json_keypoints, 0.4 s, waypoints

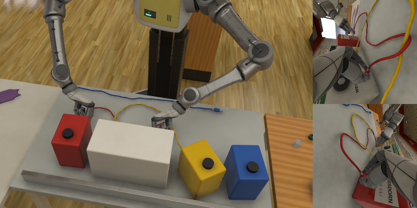R 745 -116 56, 56 14 -82, -25 97 0, 5, tips 16 33 134, 17 61 135, 7 48 67, -11 47 60. L 704 224 55, 65 13 -75, -20 98 1, 5, tips 16 -34 134, 18 -61 136, 7 -49 67, -11 -47 60. Base. Camera 1415 420 1076, -65 -20 -74, -34 94 5
{"right": {"points": [678.1, -133.4, 154.1, 748.4, -128.4, 56.2, 742.1, -103.8, 56.2], "thumb": [15.7, 33.4, 133.9], "index": [17.2, 61.5, 135.3], "middle": [7.3, 48.3, 67.3], "ring": [-11.1, 47.2, 60.0]}, "left": {"points": [626.4, 207.9, 144.7, 701.8, 236.3, 54.9, 706.7, 211.8, 54.7], "thumb": [15.8, -33.6, 134.2], "index": [18.3, -61.0, 135.6], "middle": [7.4, -48.5, 67.1], "ring": [-11.5, -46.6, 60.4]}, "base": [0.0, 0.0, 0.000]}

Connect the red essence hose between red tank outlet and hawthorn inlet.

{"right": {"points": [685.4, -131.7, 154.1, 755.6, -124.2, 56.5, 750.7, -104.8, 56.5], "thumb": [19.8, 50.4, 128.9], "index": [20.0, 44.7, 128.5], "middle": [7.2, 48.1, 68.2], "ring": [-11.0, 47.3, 60.0]}, "left": {"points": [632.1, 207.5, 144.5, 709.0, 233.3, 55.6, 712.9, 213.6, 55.5], "thumb": [18.3, -54.1, 127.2], "index": [20.5, -43.3, 127.9], "middle": [7.4, -49.2, 67.1], "ring": [-11.5, -46.6, 59.4]}, "base": [-0.1, 0.0, 0.000]}
